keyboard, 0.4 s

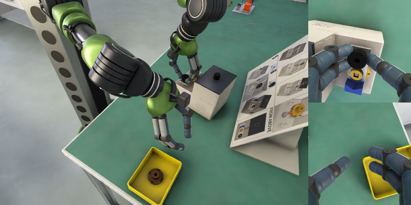R 68 391 238, 43 80 -42, -68 -3 -73, 24, tips 0 -21 145, 12 20 146, -12 20 146. L 107 407 496, 13 98 -14, -75 19 63, 17, tips 0 17 144, 12 -18 147, -12 -18 147. Base. Camera 522, 0 74 67, 100 0 0

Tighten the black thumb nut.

L> d2 f1 i6 e44 l6 x15
